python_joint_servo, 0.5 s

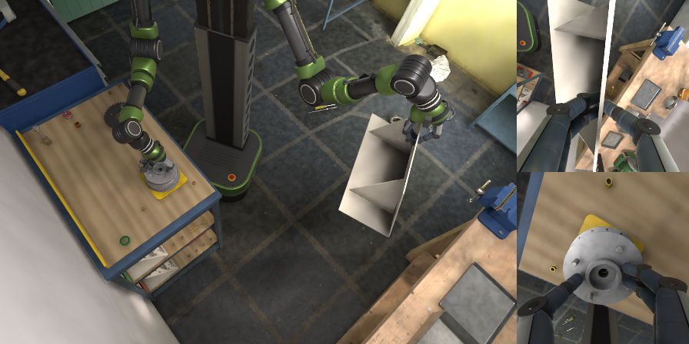R joints -15 13 76 39 -82 99, 528 -27 967, 0 -1 -100, 6 -100 1, 55, tips 0 -37 146, 12 35 146, -12 36 147. L joints 60 41 104 -20 -94 -165, 342 781 1379, 2 23 -97, 7 97 23, 0, tips 0 6 145, 12 -8 146, -12 -8 146. Torso joints 844. Base. Camera 1005 461 2176, -44 -9 -89, -33 94 7
right.servo_j([-0.267, 0.235, 1.334, 0.679, -1.438, 1.726])
right.gripper.move(0.055)
right.move_thumb(0.000, -0.037, 0.146)
right.move_index(0.012, 0.035, 0.146)
right.move_middle(-0.012, 0.036, 0.147)
left.servo_j([1.054, 0.712, 1.807, -0.350, -1.636, -2.887])
left.gripper.move(0.000)
left.move_thumb(0.000, 0.006, 0.145)
left.move_index(0.012, -0.008, 0.146)
left.move_middle(-0.012, -0.008, 0.146)
torso.move(0.844)
base.move(0.000, 0.000, 0.000)

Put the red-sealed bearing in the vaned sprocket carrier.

right.servo_j([-0.061, 0.115, 1.566, 0.691, -1.641, 1.651])
right.move_index(0.012, 0.036, 0.146)
left.servo_j([1.054, 0.713, 1.811, -0.350, -1.639, -2.888])
left.move_thumb(0.000, -0.016, 0.132)
left.move_index(0.012, 0.012, 0.136)
left.move_middle(-0.012, 0.012, 0.136)
